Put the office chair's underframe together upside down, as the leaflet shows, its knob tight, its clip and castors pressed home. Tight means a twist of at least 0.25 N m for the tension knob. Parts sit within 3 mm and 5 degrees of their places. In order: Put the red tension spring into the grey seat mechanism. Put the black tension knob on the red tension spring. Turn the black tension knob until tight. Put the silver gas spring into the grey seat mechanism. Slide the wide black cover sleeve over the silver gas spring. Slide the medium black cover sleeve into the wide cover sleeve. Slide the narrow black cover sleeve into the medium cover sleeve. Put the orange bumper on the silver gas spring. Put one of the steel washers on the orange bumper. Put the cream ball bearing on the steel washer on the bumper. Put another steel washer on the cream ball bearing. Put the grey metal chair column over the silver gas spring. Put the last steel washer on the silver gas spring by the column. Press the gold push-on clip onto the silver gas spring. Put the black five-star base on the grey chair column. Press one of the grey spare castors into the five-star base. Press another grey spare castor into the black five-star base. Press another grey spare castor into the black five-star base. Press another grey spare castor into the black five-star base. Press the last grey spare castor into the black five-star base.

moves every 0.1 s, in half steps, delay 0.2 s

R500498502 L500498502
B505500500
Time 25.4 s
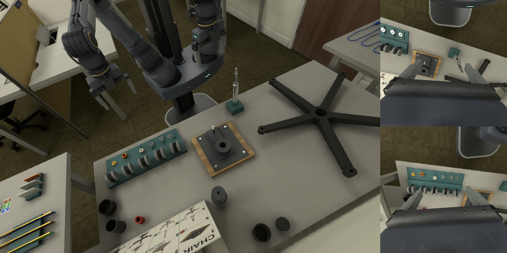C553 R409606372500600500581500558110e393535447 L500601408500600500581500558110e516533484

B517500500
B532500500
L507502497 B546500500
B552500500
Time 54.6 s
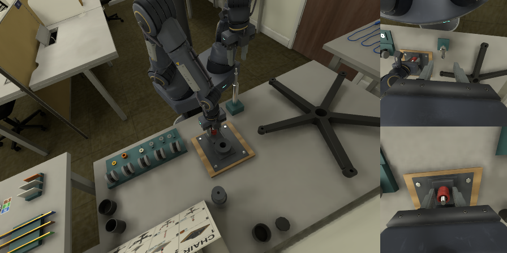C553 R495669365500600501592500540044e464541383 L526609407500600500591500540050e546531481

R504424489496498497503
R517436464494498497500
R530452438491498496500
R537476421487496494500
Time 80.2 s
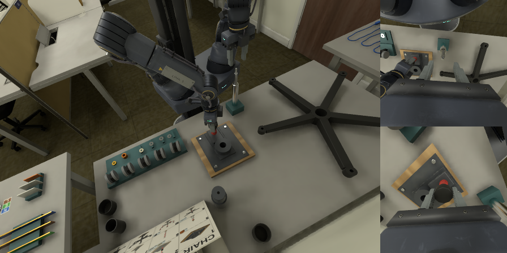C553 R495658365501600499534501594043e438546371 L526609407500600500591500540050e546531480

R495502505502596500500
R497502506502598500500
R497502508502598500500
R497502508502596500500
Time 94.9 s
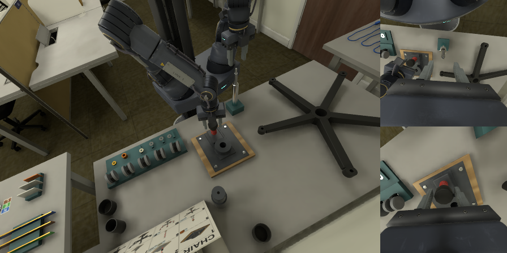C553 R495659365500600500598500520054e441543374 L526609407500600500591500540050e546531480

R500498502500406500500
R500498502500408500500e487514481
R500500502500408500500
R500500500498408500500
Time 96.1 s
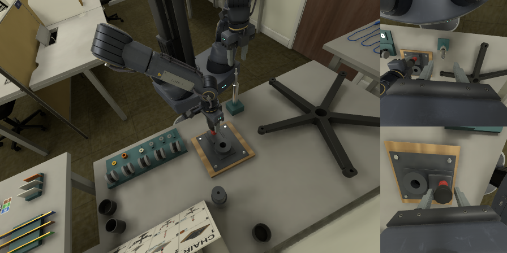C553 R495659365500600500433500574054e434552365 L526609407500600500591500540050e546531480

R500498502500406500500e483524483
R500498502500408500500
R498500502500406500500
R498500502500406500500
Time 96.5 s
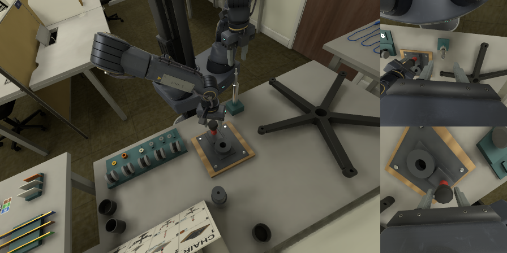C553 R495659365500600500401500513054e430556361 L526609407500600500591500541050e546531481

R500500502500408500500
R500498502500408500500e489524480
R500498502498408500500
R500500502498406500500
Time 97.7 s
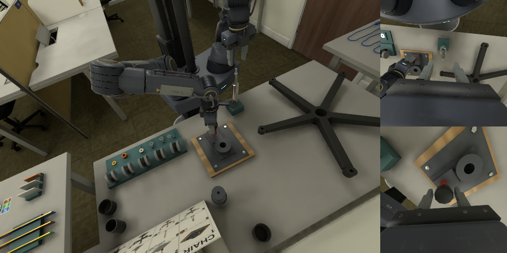C553 R495659365500600500488500401054e425566354 L526609407500600500591500540050e546531481

R500498502500500500497
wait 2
R500500502500500500497
R500500502500500500497
R500498502500500500497
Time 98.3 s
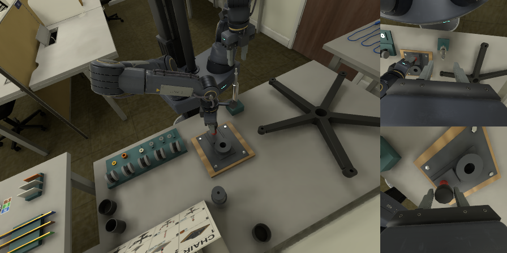C553 R495659365500600500488500401048e425566354 L526609407500600500591500540050e546531480

R500498502500500500497
R500498502500500500497
R500498502500500500497
R501498504500500500497
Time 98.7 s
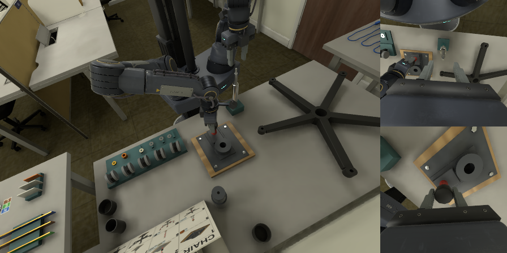C553 R495659365500600500488500401044e425566354 L526609407500600500591500540050e546531480

hold
R501498504500500500497
R501498504500500500497
R501498504500500500497
R501498504500500500497
R501498504500500500497
R501498504500500500497
R501500504500500500497
R501500504500502500497
R501500504500522500500
R501500504500546500500
R499500504500570500497e507486507
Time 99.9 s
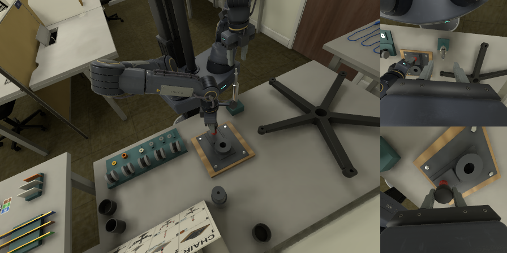C553 R495659365500600500485500401043e426566354 L526609407500600500591500540050e546531481

R499500504500586500497
R499500504500592500497
R502500502500596500497
R500500502500596500497
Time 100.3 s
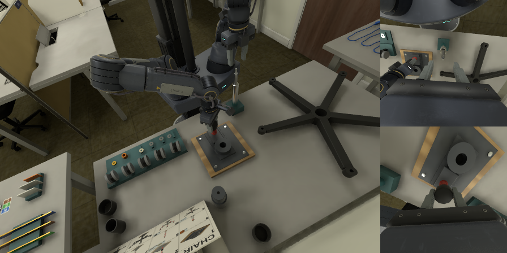C553 R495659365500600500444500417043e427563356 L526609407500600500591500540050e546531480

R500500502500596500500e512480514
R500500502500594500497
R500500502500592500500
R500500502500594500497
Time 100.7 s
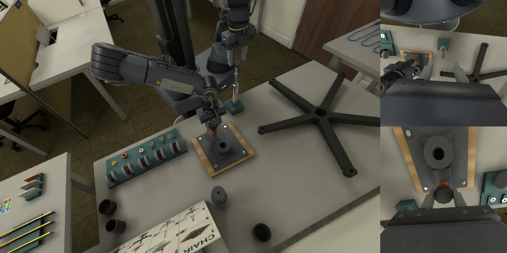C553 R495659365500600500402500483043e430557360 L526609407500600500591500540050e546531480

R500500502500594500497e512484514
R499500504500592500500
R499500504500594500497
R497500504500592500500
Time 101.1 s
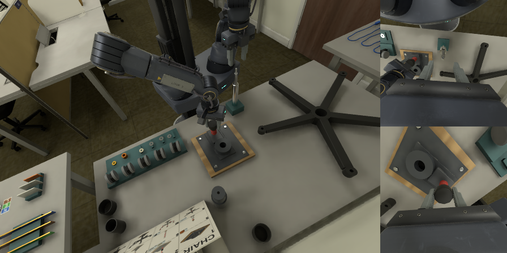C553 R495659365500600500414500550043e433553364 L526609407500600500591500540050e546531480

R497500504500594500500
R497500504500594500500e510490512
R497500504500594500500
R497500504500592500500
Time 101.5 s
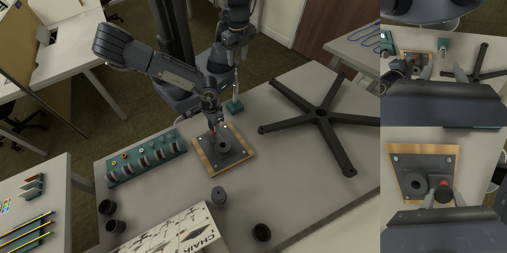C553 R495659365501600500466501594043e436549367 L526609407500600500591500541050e546531480

R497500504500594500500
R497498504502592500500
R497498504502594500500
R497498504502594500500
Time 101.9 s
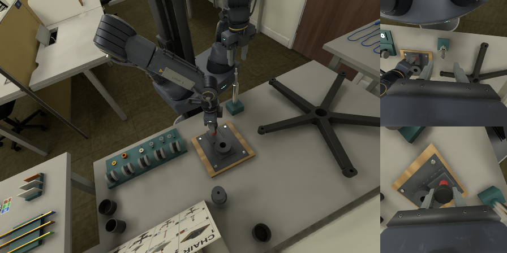C553 R495659365501600499535500594043e438546371 L526609407500600500591500540050e546531481

R497498504502592500500
R497498504502592500500e509492508
R497498504500592500500
R497498504500594500500
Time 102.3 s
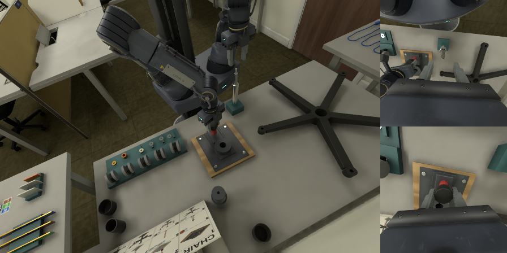C553 R495659365500600499582500557043e441544373 L526609407500600500591500540050e546531481

R497498506500596500500
R499498506502594498500
R499498506502594498500
R499498504500592500500
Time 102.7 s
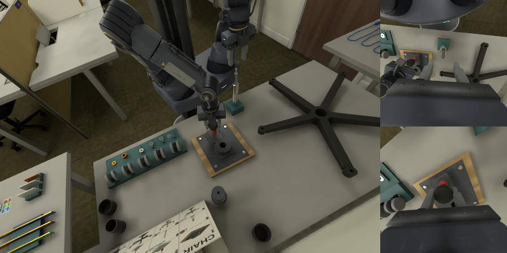C553 R495659365500600499598500481043e444542377 L526609407500600500591500540050e546531480

R499498504500590500500e508494512
R499498504500578500500
R499498504500556500500
R499498504500530500500
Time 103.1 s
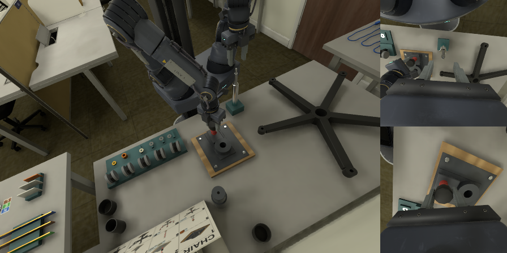C553 R495659365500600500564500424043e447540379 L526609407500600500591500540050e546531480

R499498504500512500500
hold
hold
hold
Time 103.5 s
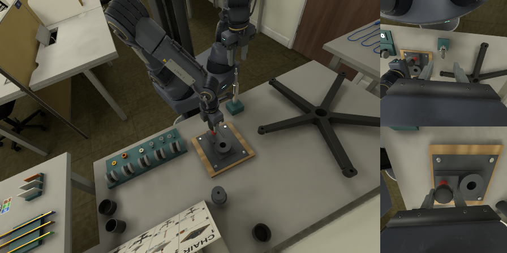C553 R495659365500600500548500412043e447540380 L526609407500600500591500540050e546531481

hold
hold
hold
hold
R499498504500498500515
R499498504500498500511
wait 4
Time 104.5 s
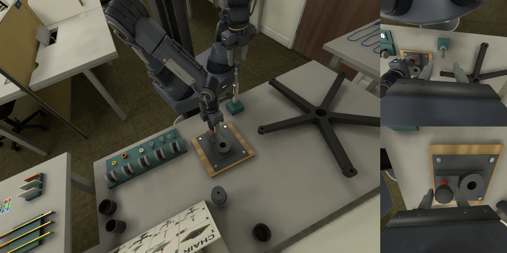C553 R495659365500600500548500412058e447540380 L526609407500600500591500540050e546531481

hold
hold
R500498502500492500500
R500498502500468500500
R500498502500444500500
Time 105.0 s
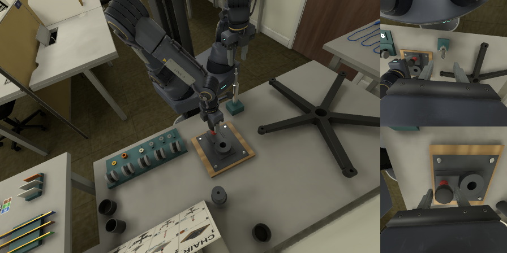C553 R495659365500600500549500413054e447540380 L526609407500600500591500540050e546531480

R500498502500422500500
R500500502500410500500
R500500502500408500500
R500498502500406500500e483510481
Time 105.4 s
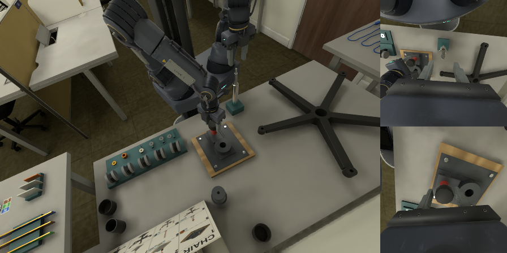C553 R495659365500600500583500444054e445541378 L526609407500600500591500540050e546531480

R500498500500406500500
R500500500500406500500
R500500502500408500500
R498498502500408500500
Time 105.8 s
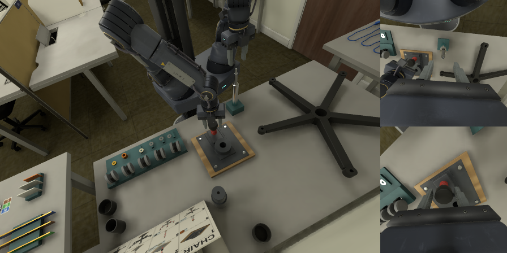C553 R495659365500600500599500511054e442543374 L526609407500600500591500540050e546531480

R500498502500406500500
R500500502500406500500
R500500500500406500500e485516483
R500498500500406500500
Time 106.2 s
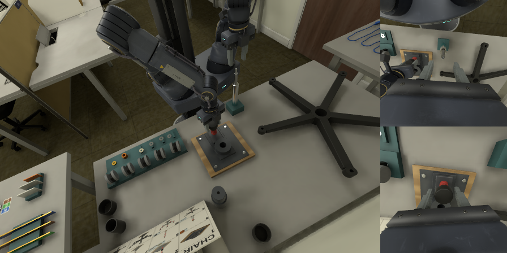C553 R495659365500600500570500572054e440545372 L526609407500600500591500540050e546531480

R500498502500408500500
R500498502500408500500
R500500502500408500500
R498500502498406500500e485516481
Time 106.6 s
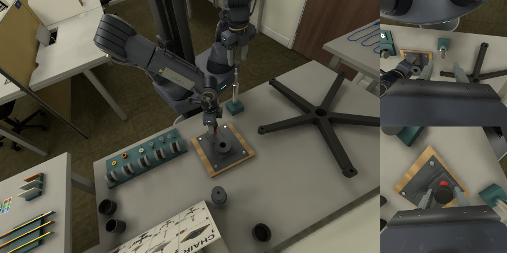C553 R495659365500600500507500600054e437548369 L526609407500600500591500540050e546531481

R500498502498406500500
R500498502500408500500
R500498502500408500500
R500498502500408500500
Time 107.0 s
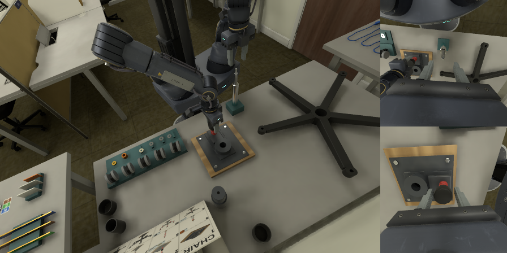C553 R495659365500600500448501586054e434551366 L526609407500600500591500540050e546531480

R500500502500406500500
R502500500500406500500e487524479
R500500502500406500500
R500500502500408500500
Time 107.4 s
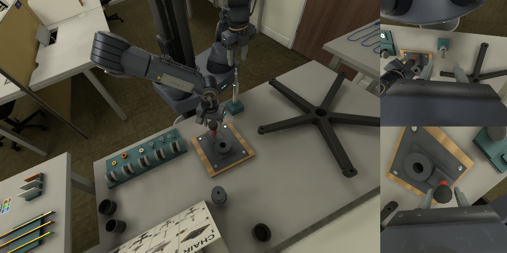C553 R495659365500600500403500524054e431555362 L526609407500600500591500540050e546531480

R500498502498408500500
R500498500498406500500e487524481
R500498502500404500500
R500500502500406500500
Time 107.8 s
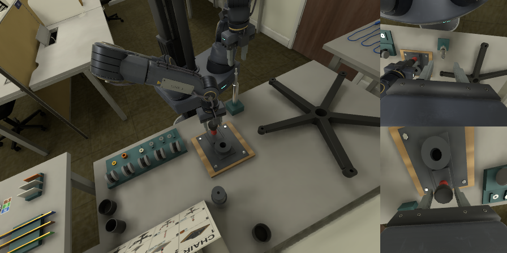C553 R495659365500600500407500465054e429558359 L526609407500600500591500540050e546531480

R500500502500408500500
R500498502500412500500
R500498502500430500500e490524486
R500500502500454500500
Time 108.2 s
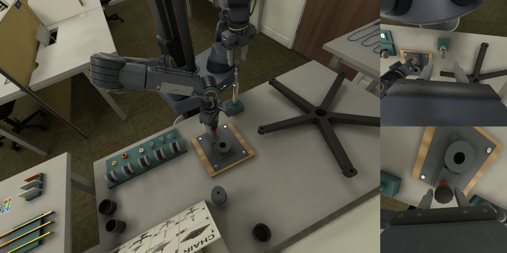C553 R495659365500600500459500409054e426565355 L526609407500600500591500540050e546531480

R502500502500476500500
hold
R500498502
hold
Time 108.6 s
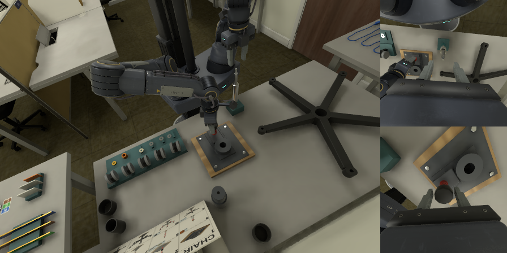C553 R495659365500600500487500401054e425567353 L526609407500600500591500540050e546531480

R500498502500500500497
R500498502500500500497
hold
R500500502500500500497
R500500502500500500497
hold
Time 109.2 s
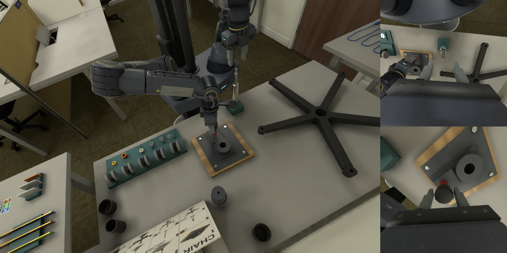C553 R495659365500600500488500401051e425567353 L526609407500600500591500540050e546531480

R500498502498500500497
hold
R500498502500500500497
hold
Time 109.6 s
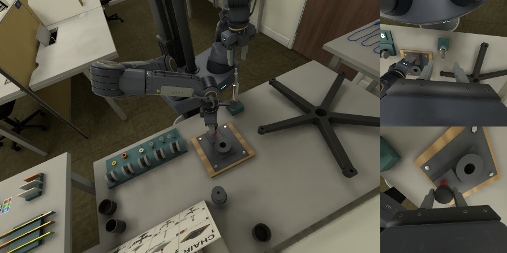C553 R495659365500600500488500401045e425567354 L526609407500600500591500540050e546531480

R500498502500500500497
hold
R499498504500500500497
R499498504500500500497
R499498504500500500497
R499498504500500500497
R499498504500500500497
R500498502500500500497
R500500502500500500497
R500500502500508500497
R500500502500532500497
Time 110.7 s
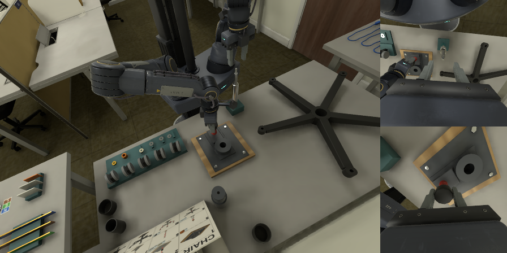C553 R495659365500600500488500401043e425567354 L526609407500600500591500540050e546531481

R499500504500558500497
R499500504500578500497
R499500504500588500500
R499500504500594500500e510482512
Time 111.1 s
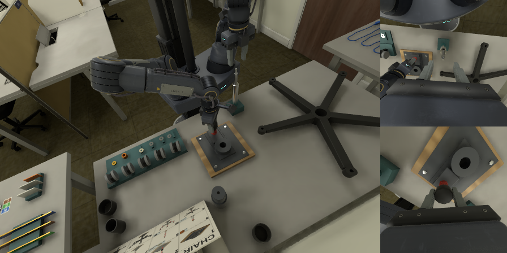C553 R495659365500600500452500412043e427563356 L526609407500600500591500540050e546531480

R499500504500594500500
R499500504500594500500
R500500502500594500500
R497500504500594500500
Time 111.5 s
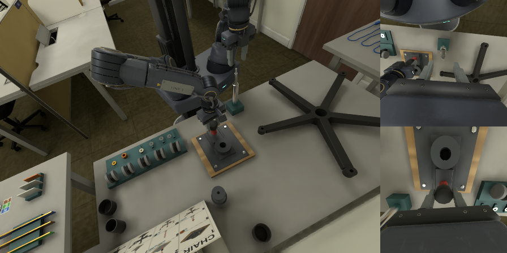C553 R495659365500600499407500464043e429559359 L526609407500600500591500540050e546531480

R497500504500596498497
R499500504500594498500e508484512
R499500504500594500500
R499500504502592500500
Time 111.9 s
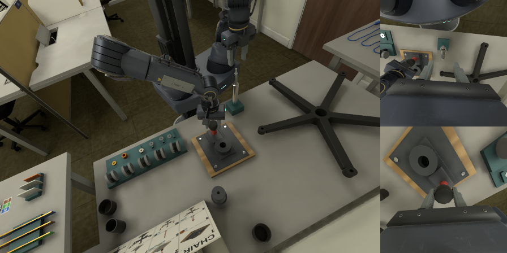C553 R495659365500600499406500533043e432554362 L526609407500600500591500540050e546531480

R499500504502594500500
R497500504500592500500
R497500504500592500500
R497500504500592500500
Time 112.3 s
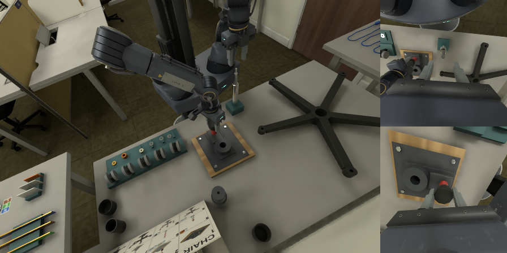C553 R495659365500600500449500586043e435550366 L526609407500600500591500540050e546531480

R499500504500594500500e510490510
R497500504500594500500
R497500504500592500500
R497500504500594500500
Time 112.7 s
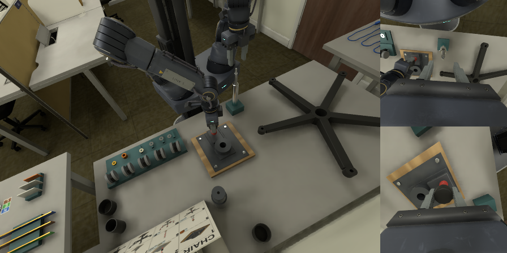C553 R495660365500600499516500599043e437548369 L526609407500600500591500540050e546531480

R497500504502594500500
R497500504502594500500
R497500504502594500500
R497500504500594500500
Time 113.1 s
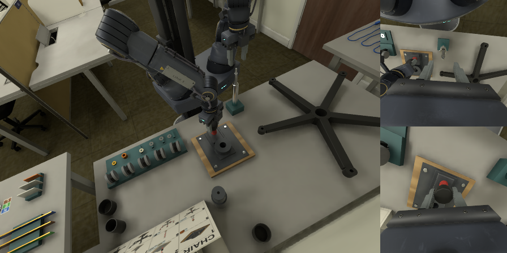C553 R495660365500600499576500565043e440545372 L526609407500600500591500540050e546531480

R497498504500592500500e508494510
R499498504500594500500
R499498504502594500500
R499498504500592498500
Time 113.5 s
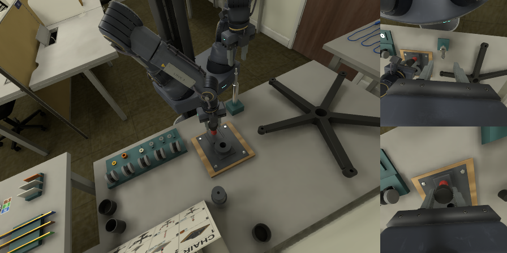C553 R495660365500600499600500501043e443543375 L526609407500600500591500540050e546531480

R499498504500594498500
R499498504500594500500
R499498504500588500500
R499498504500568500500
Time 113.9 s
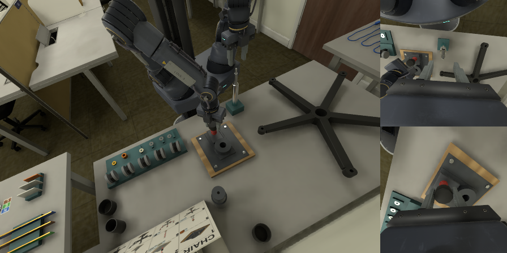C553 R495660365500600500577500436043e446541378 L526609407500600500591500540050e546531480

R499500504500548500500
R499500504500524500500
hold
hold
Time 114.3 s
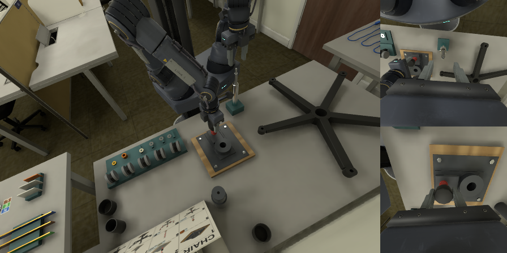C553 R495660365500600500548500412043e448540380 L526609407500600500591500540050e546531480

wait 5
R499500504500498500514
R499500504500498500511
hold
hold
hold
R500498502
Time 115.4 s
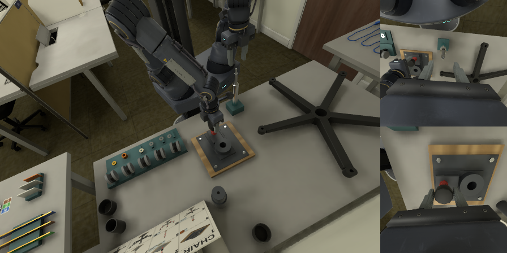C553 R495660365500600500548500412054e448540380 L526609407500600500591500540050e546531480

hold
hold
R500498502500494500500
R500498502500470500500
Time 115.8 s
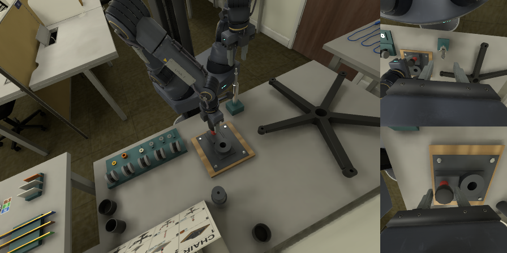C553 R495660365500600500548500412054e448540380 L526609407500600500591500540050e546531480

R500498500500446500500e486508487
R498498502500424500500
R498498502500412500500
R500498502500408500500
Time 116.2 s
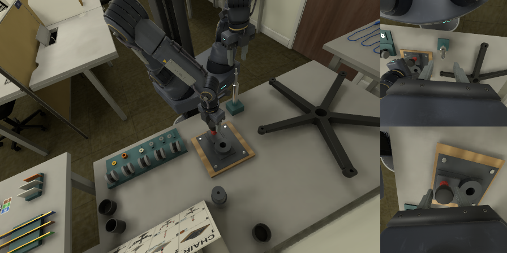C553 R495660365500600500571500430054e447541379 L526609407500600500591500540050e546531480

R500500500500408500500
R500500500500408500500
R500498500500408500500
R500498502500404500500e485512481
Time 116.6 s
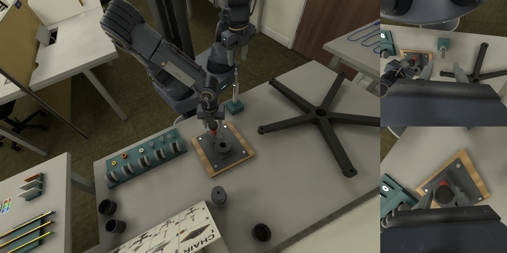C553 R495660365500600500600500499054e443543375 L526609407500600500591500540050e546531481

R500500502500408500500
R500500502500408500500
R500498502500406500500
R500498502500406500500
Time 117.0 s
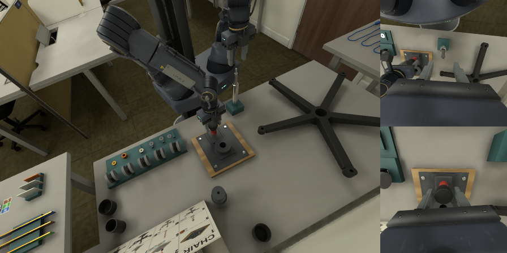C553 R495660365500600500577500564054e440545372 L526609407500600500591500540050e546531480

R500500500500408500500
R500500502500408500500e485516481
R500498502498406500500
R500500502498406500500
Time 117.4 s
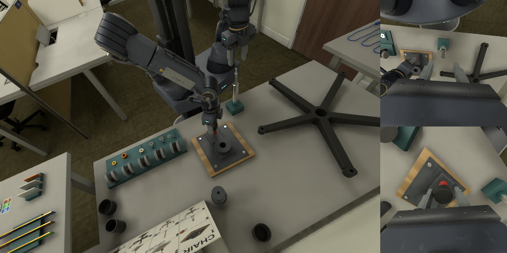C553 R495660365500600500527500596054e438547370 L526609407500600500591500540050e546531480

R500500502500408500500
R498500500500408500500
R500498500500406500500
R500498502500406500500e485520481
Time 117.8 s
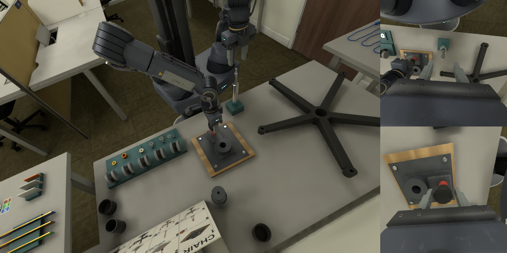C553 R495660365500600500450500587054e435551366 L526609407500600500591500540050e546531480

R500498502500406500500
R500500502498408500500
R500500502498406500500
R499498504500406500500e487522481
